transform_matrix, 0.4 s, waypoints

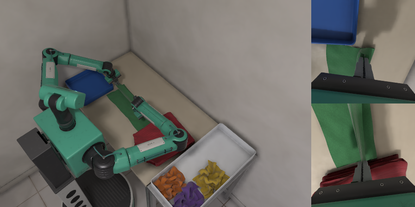R 543 -25 88, 27 -2 -96, 95 -13 27, 2. L 597 362 88, 28 -2 -96, 95 -12 28, 3. Base. Camera -114 -799 1543, 43 44 -79, 72 -69 0
right matrix: 0.130 0.953 0.273 0.543 0.991 -0.129 -0.022 -0.025 0.014 0.273 -0.962 0.088; gripper: 0.002
left matrix: 0.119 0.953 0.280 0.597 0.993 -0.118 -0.019 0.362 0.015 0.280 -0.960 0.088; gripper: 0.003
base: 0.000 0.000 0.000

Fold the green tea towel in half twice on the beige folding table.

right matrix: 0.125 0.932 0.341 0.511 0.992 -0.125 -0.024 -0.022 0.020 0.341 -0.940 0.054; gripper: 0.000
left matrix: 0.118 0.931 0.347 0.566 0.993 -0.118 -0.023 0.368 0.020 0.347 -0.938 0.053; gripper: 0.006
